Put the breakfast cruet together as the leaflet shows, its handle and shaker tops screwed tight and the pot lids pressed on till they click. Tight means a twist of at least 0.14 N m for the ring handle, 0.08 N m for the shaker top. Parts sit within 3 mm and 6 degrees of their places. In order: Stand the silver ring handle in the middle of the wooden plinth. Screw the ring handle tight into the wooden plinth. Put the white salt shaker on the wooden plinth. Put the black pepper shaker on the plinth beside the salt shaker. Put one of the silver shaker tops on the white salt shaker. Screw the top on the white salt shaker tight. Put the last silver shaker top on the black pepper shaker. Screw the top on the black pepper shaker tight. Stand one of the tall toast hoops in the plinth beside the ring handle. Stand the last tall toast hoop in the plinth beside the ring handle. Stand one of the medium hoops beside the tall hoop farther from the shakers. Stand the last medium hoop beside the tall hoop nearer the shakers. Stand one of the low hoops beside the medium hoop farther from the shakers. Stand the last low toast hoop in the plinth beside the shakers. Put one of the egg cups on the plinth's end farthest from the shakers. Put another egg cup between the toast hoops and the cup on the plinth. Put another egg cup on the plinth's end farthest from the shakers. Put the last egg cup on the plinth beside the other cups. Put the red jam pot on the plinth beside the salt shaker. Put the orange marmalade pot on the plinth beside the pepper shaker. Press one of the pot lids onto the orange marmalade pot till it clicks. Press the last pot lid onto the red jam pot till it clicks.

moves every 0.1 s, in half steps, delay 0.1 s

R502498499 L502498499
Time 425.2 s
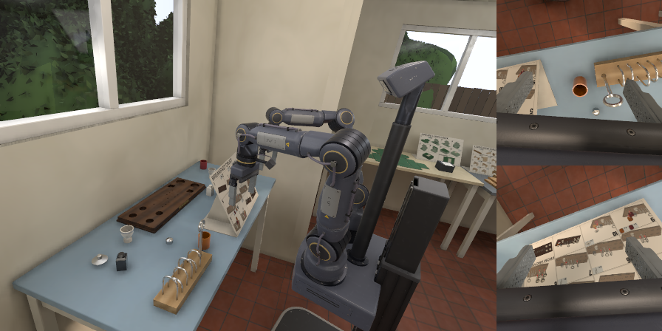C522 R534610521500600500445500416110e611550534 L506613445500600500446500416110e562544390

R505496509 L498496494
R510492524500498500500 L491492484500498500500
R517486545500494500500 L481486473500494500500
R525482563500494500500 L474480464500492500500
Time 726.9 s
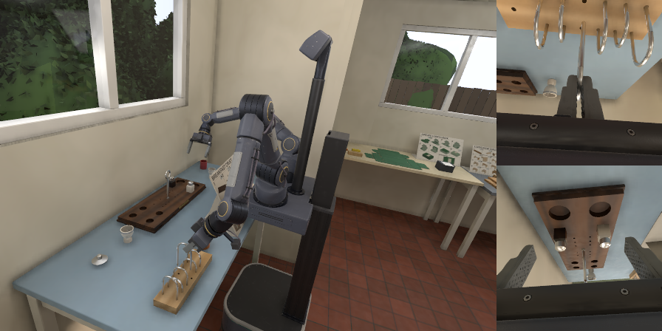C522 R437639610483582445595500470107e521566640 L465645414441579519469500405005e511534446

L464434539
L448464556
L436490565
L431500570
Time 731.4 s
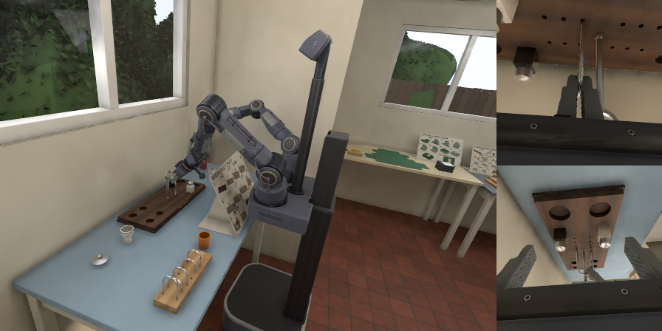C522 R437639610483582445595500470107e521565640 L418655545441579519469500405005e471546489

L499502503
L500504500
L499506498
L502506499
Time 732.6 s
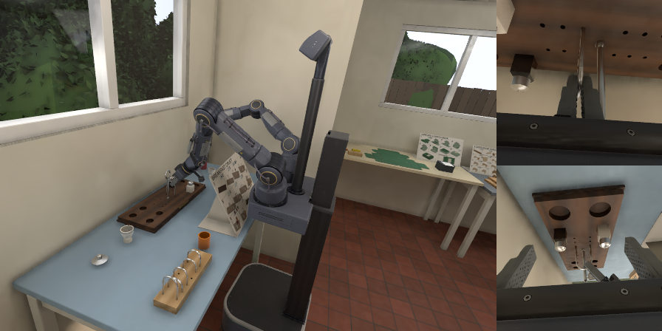C522 R437639610483582445595500470107e521565640 L418659545441579519469500405005e468550489

L502498499
L502496499
hold
hold
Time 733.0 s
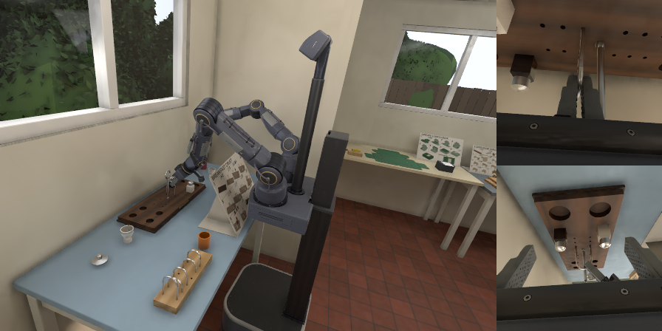C522 R437639610483582445595500470107e521565640 L418659545441579519469500405005e468550490

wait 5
L502500499
hold
L502500499
L500500500
L500502500
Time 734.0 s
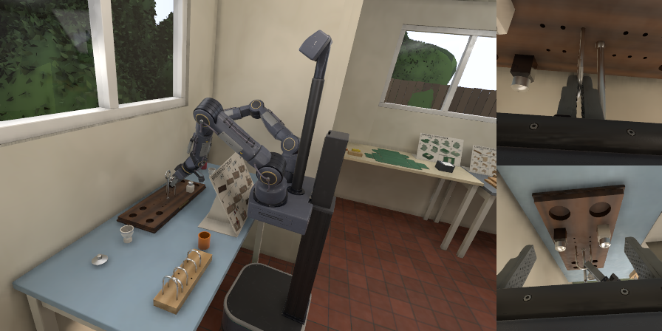C522 R437639610483582445595500470107e521565640 L418659545441579519469500405005e468550490

L500504500
L499506498
L499508498
hold
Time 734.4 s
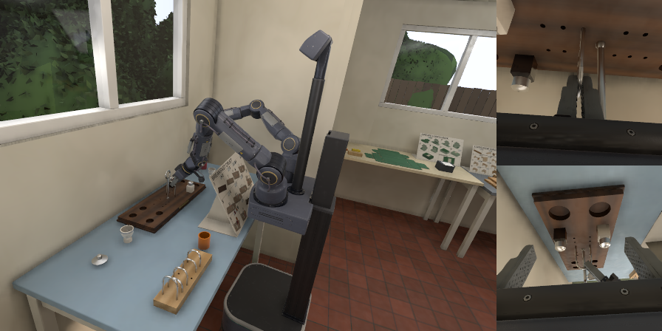C522 R437639610483582445595500470107e521566640 L418659545441578519469500405005e468550490

L500510500
hold
L502498499500500500500
L499496498
hold
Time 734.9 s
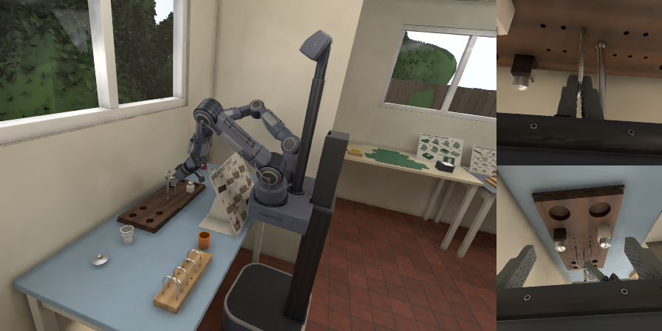C522 R437639610483582445595500470107e521566640 L418659545441578519469500405005e468550490

hold
hold
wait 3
L502500499
hold
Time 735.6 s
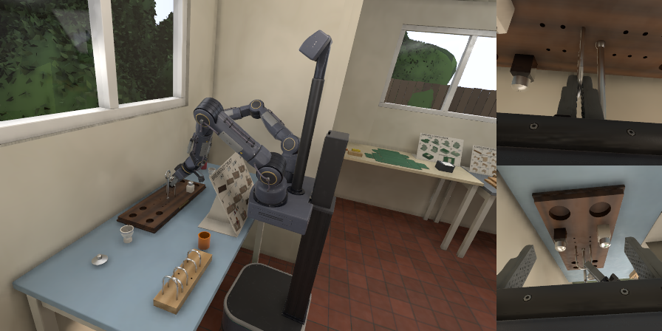C522 R437639610483582445595500470107e521565640 L417659545441579519469500405005e468550490

L502502499
L500504500
hold
L500506500
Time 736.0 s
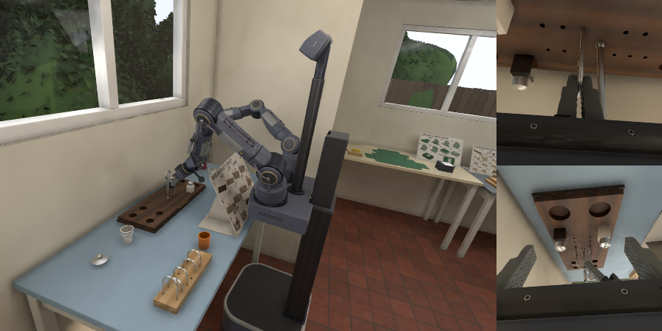C522 R437639610483582445595500470107e521565640 L418659545441578519469499405005e468550490

L500508500
L500510500501500497500
L499512498
L499514498
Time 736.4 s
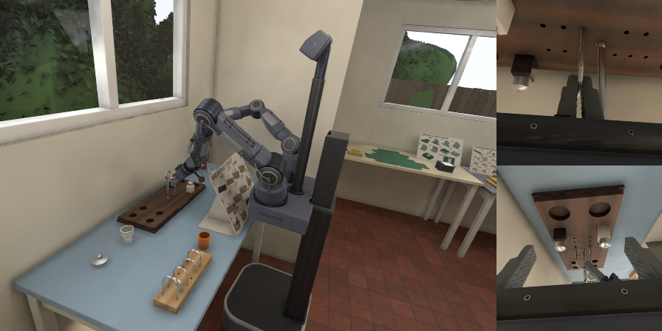C522 R437639610483582445595500470107e521566640 L418659546441578519469500405005e468551490

L499516498
L499518498
L498520496
hold
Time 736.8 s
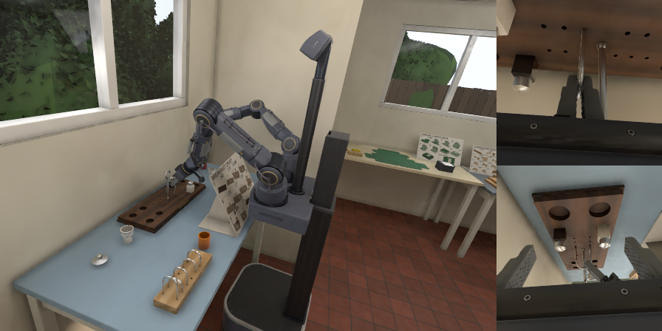C522 R437639610483582445595500470107e521566640 L418660546441578520469500405006e467551490

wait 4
L498514496
L499512498
L499510498
hold
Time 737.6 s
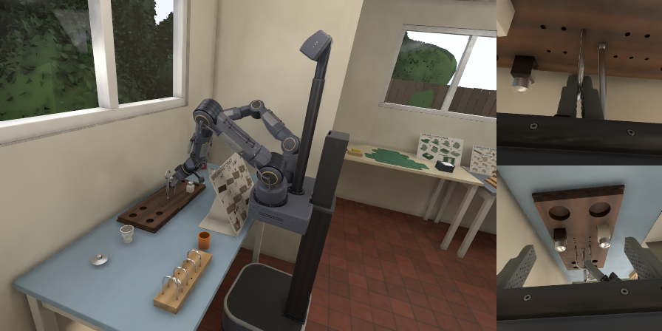C522 R437639610483582445595500470107e521566640 L418660546441578519469500405005e467551490

L499508498
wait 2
L501506497
L501504497
L503502497
L503500497
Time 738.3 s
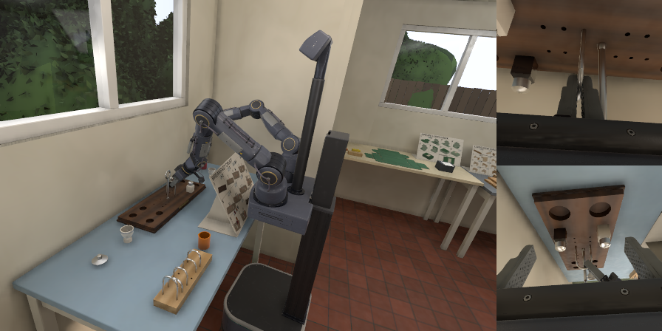C522 R437639610483582445595500470107e521566640 L417660546441578519469500405005e467551490

L504498498
hold
hold
L502496499
hold
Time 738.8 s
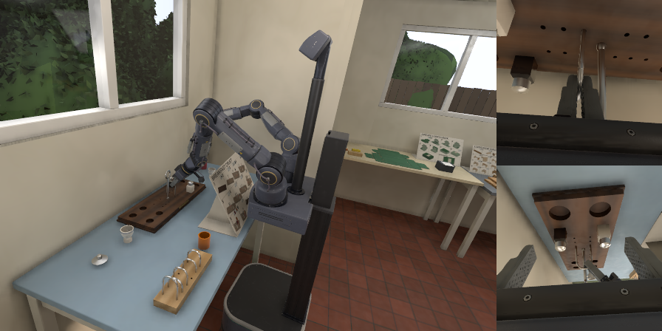C522 R437639610483582445595500470107e521565640 L418660545442579519469500405005e468550490

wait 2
L502500499500500500515
L502500499500500500506
hold
L502498499
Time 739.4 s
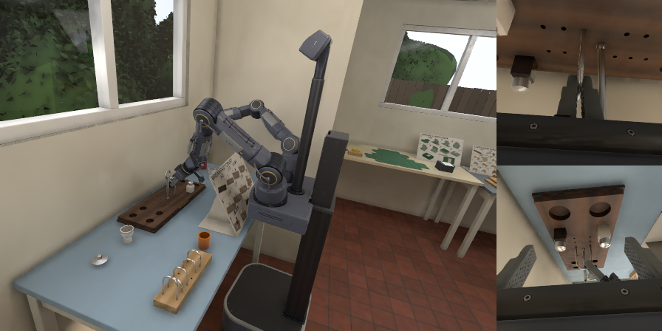C522 R437639610483582445595500470107e521565640 L418660545442579519469500405005e468550490

hold
hold
L506494498
L511488495
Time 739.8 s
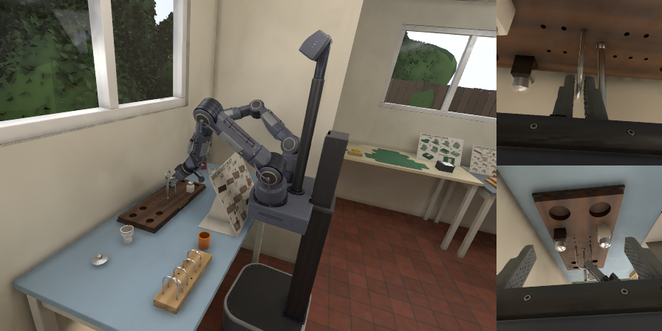C522 R437639610483582445595500470107e521565640 L418660545442579519469500405011e468550490

L518478492
L526466489
L522470491
L513486495
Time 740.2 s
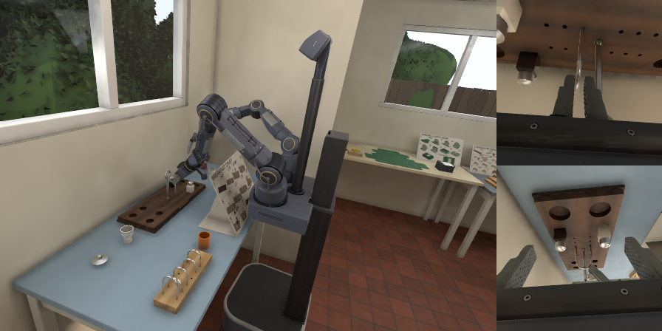C522 R437639610483582445595500470107e521565640 L422654544442579519469500405011e471546488

L504496498
hold
hold
L512484493501500502504
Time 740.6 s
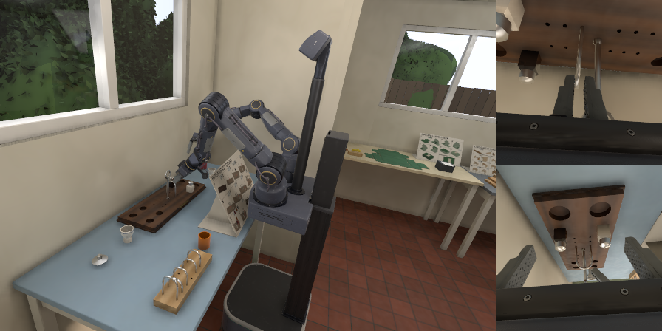C522 R437639610483582445595500470107e521565640 L422653544442579519469500405011e473544488

L519468483501500502503
L513462458
L502466432e538470452
L488472414
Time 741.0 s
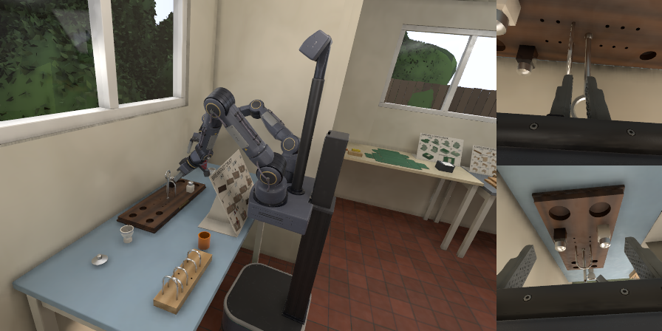C522 R437639610483582445595500470107e521565640 L425647537441578519469500405015e478539484

L480478404500500500503
L478482399
L478486401500500500505
L480486400
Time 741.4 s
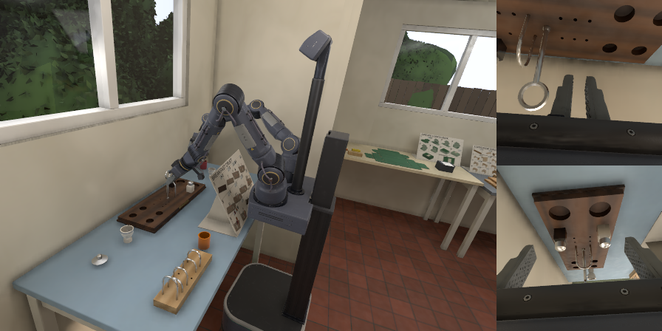C522 R437639610483582445595500470107e521566640 L420643516441578520469500405014e487534473

L483484401
L489484401
L494484396
L498486395
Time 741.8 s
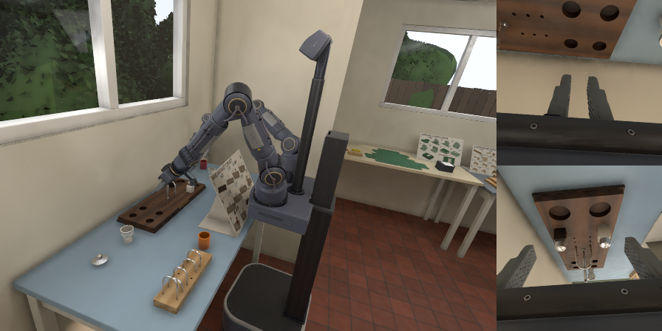C522 R437639610483582445595500470107e521566640 L417639494441578520469500405019e495531465

L501488393e524496475
L507490397
L515490401
L526494401
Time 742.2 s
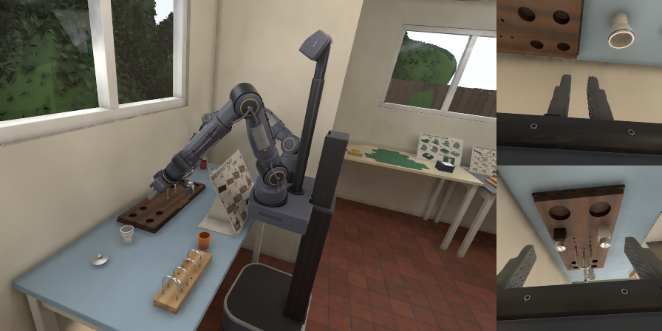C522 R437639610483582445595500470107e521566640 L417637471441578520469500405019e501531459

L535494401
L546496407
L555498412
L558502415
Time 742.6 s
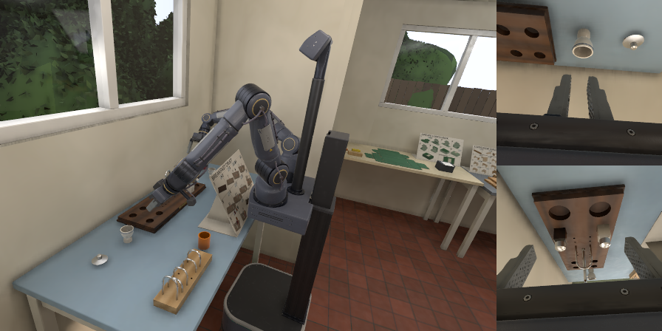C522 R437639610483582445595500470107e521566640 L425636450441578520469500405019e507530454

L561504416
L561504418
L562502416
L562504416
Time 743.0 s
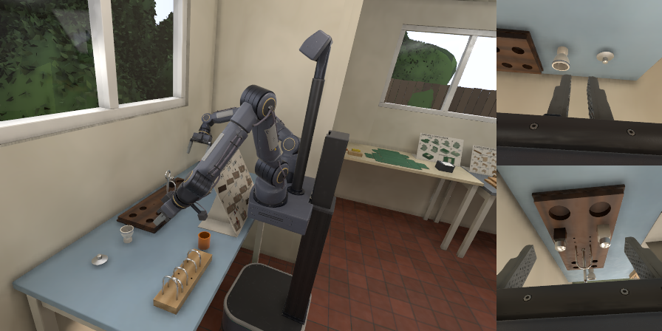C522 R437639610483582445595500470107e521566640 L438637432441578520469500405019e511530452

L562504414
L561504412
L562506414
L566506414
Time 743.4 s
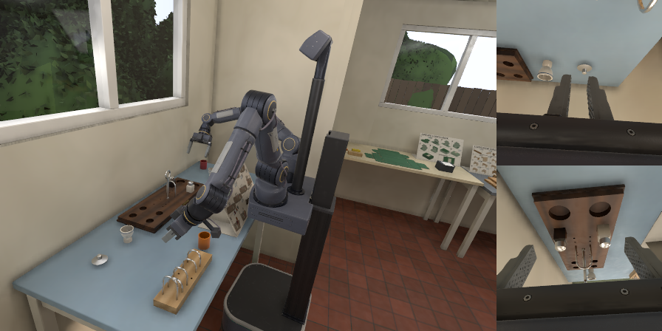C522 R437639610483582445595500470107e521566640 L451638413441578520469500405019e512533447

L567506416
L561516418e507534454
L549532425
L526550453
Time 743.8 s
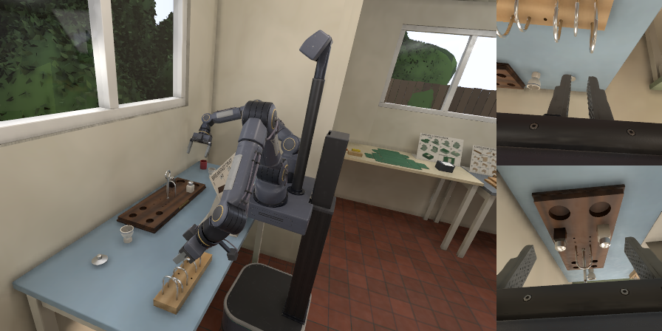C522 R437639610483582445595500470107e521566640 L465641394441578520469501405019e513539438

L502558484
L491546499
L493530505
L497516503
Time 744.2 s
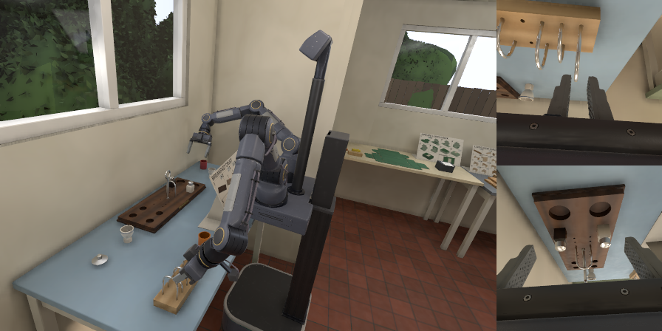C522 R437639610483582445595500470107e521566640 L465652390441578520469501405019e511548430

hold
hold
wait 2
L503498503
hold
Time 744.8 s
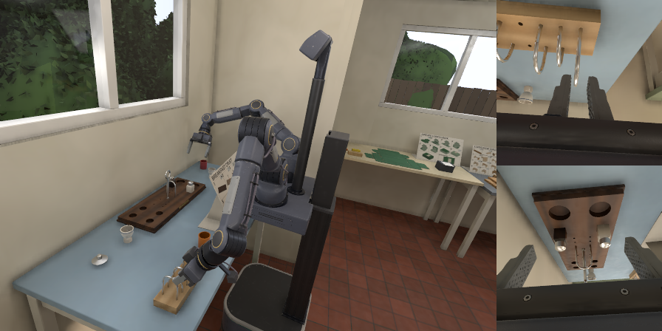C522 R437639610483582445595500470107e521566640 L465654390441578520469500405019e511549429

L503496503
hold
L503498501
hold
L501500502
L497504503
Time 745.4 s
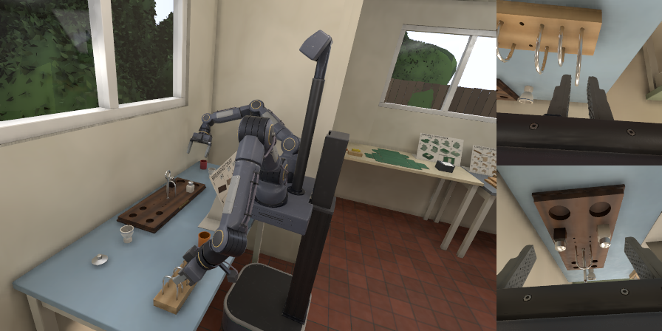C522 R437639610483582445595500470107e521566640 L465654391441578520469500405019e511549429

L491510504
L487516505
L487520505
L486520508
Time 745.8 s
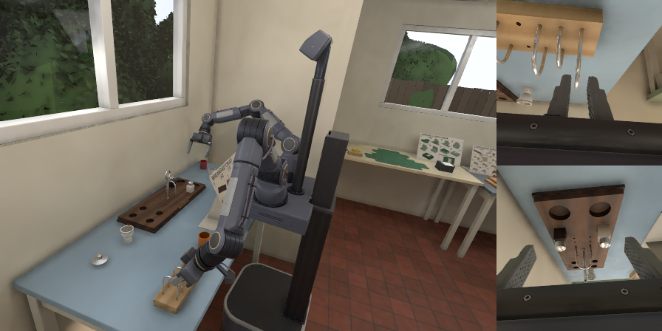C522 R437639610483582445595500470107e521566640 L462656391441578520469500405019e510550429

L484520509
L490514506
L495510504
L499504503
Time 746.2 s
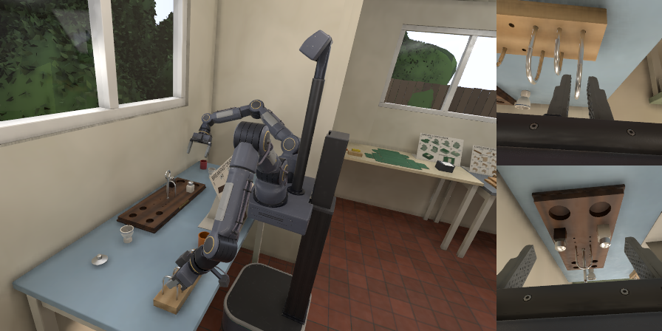C522 R437639610483582445595500470107e521566640 L459661393441578520469500405019e508553427

hold
L503498501500500500481
L503498501
hold
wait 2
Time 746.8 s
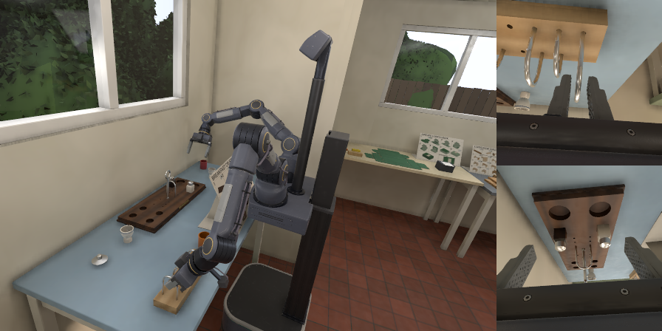C522 R437639610483582445595500470107e521566640 L459662393441578520469501405019e508553427

hold
hold
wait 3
L503494501
L503490501
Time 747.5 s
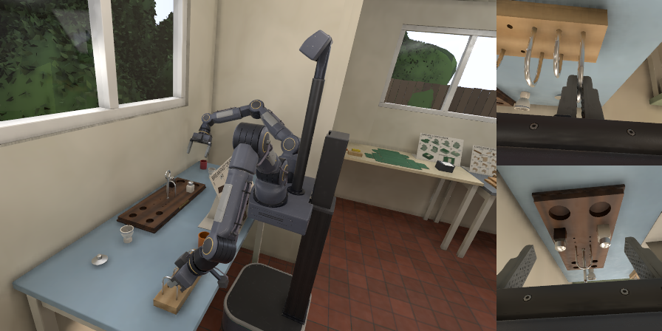C522 R437639610483582445595500470107e521566640 L459662393441578520469501405005e508553427

L503484501
L503480501
L503472503
L503466503
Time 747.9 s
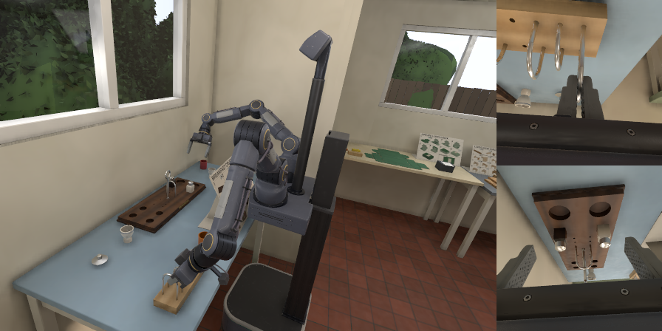C522 R437639610483582445595500470107e521566640 L459658393441578520469501405005e508552428

L501458502
L498450501
L500436500
L499422503498498501500
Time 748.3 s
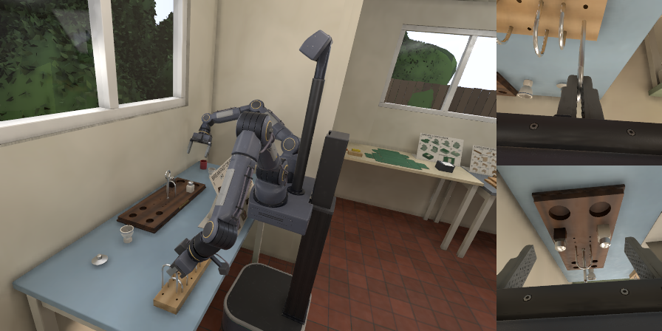C522 R437639610483582445595500470107e521566640 L458649393441579520469501405005e509546432

L489416520
L475424539
L464454558
L454480573
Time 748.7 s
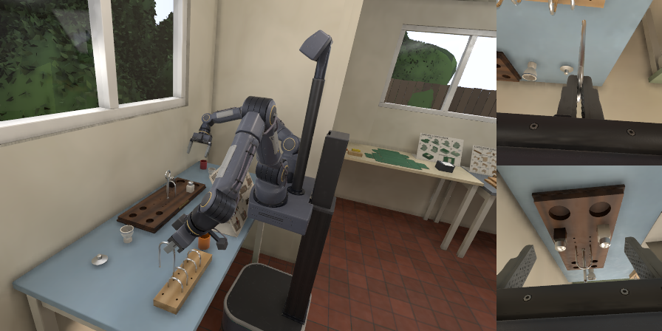C522 R437639610483582445595500470107e521566640 L454632399441579518470499405005e512536442

L448494584
L449498586
L451500585
L452502587
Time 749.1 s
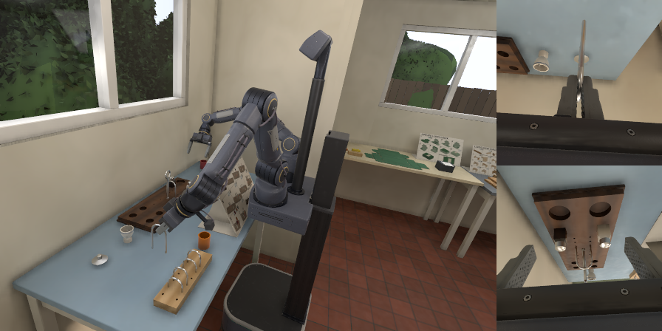C522 R437639610483582445595500470107e521566640 L443632417441579518470500405005e512531449

L454500586
L452498589
L454500586
L456502583500500500500
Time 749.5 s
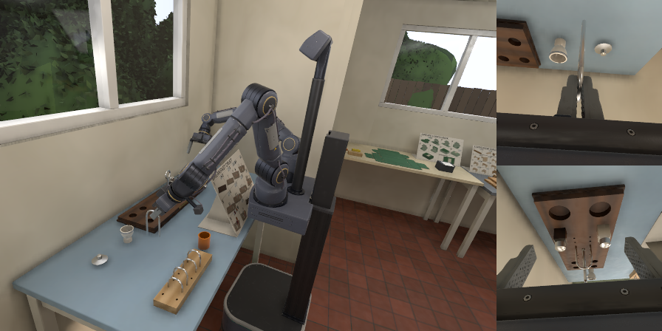C522 R437639610483582445595500470107e521566640 L432632436441579518470500405005e512529453

L457500585
L460498581
L464500586
L470506590
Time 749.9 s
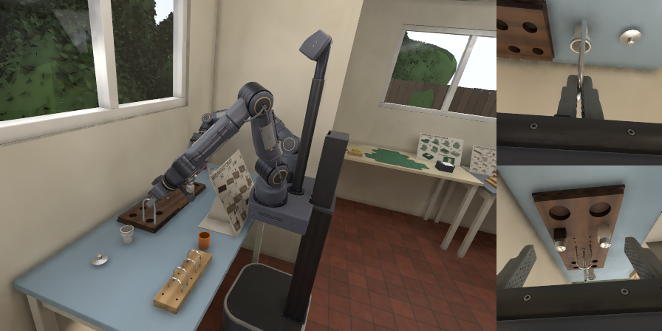C522 R437639610483582445595500470107e521566640 L422633454441579518470500405005e509529456

L483510596
L496512599
L506514597
L511518595
